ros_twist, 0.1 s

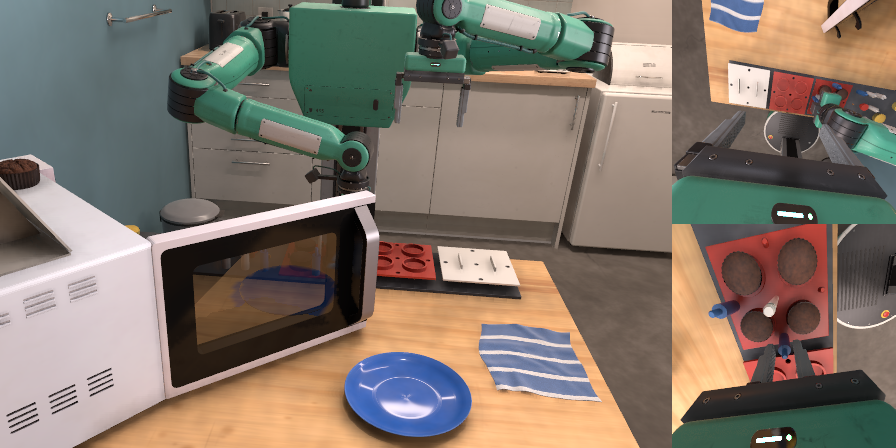R 515 42 64, -2 0 -100, -100 -1 2, 27. L 549 184 359, 0 0 -100, 0 -100 0, 110. Base. Camera 1708 94 634, -91 -7 -41, -9 100 4

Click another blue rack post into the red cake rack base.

right_twist: {linear: {x: 0.005, y: -0.030, z: 0.186}, angular: {x: 0.00, y: 0.00, z: 0.00}}
right_gripper: {position: 0.030}
left_twist: {linear: {x: 0.000, y: 0.000, z: 0.000}, angular: {x: 0.00, y: 0.00, z: 0.00}}
left_gripper: {position: 0.110}
cmd_vel: {linear: {x: 0.000, y: 0.000}, angular: {z: 0.00}}
